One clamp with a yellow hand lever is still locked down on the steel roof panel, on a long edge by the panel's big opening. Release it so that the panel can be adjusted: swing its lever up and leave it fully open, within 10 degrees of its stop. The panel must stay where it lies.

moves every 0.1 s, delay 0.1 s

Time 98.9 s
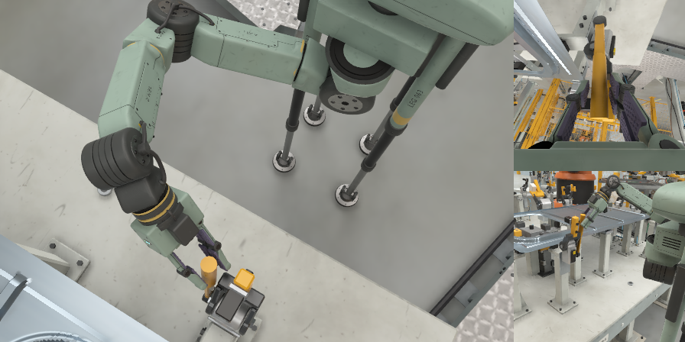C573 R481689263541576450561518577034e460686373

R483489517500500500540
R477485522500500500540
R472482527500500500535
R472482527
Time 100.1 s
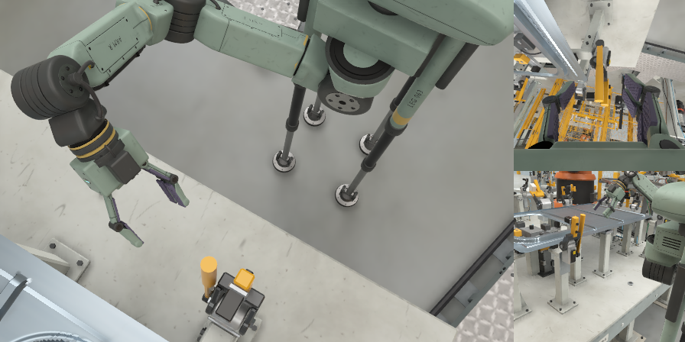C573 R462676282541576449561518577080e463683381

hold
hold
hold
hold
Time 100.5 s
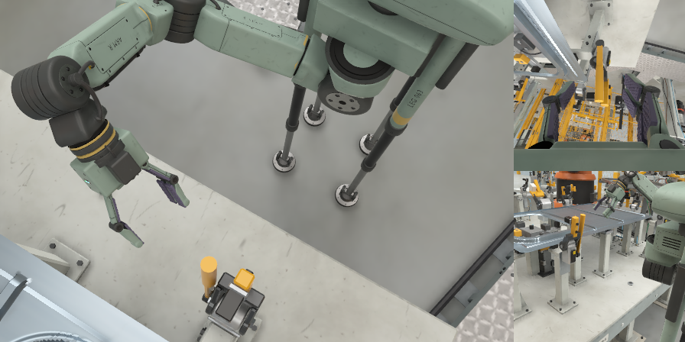C573 R462676282541576449561518577080e463683381

hold
hold
hold
hold
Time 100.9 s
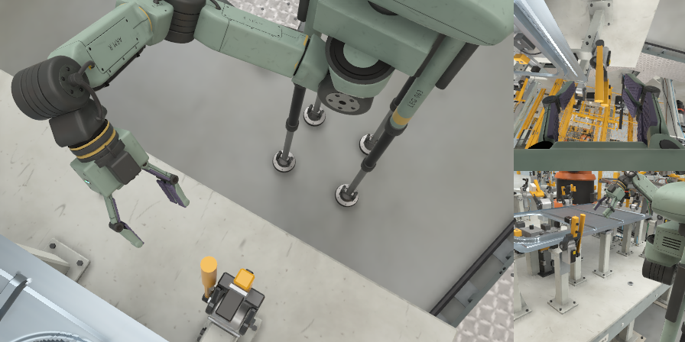C573 R462676282541576449561518577080e463683381

done
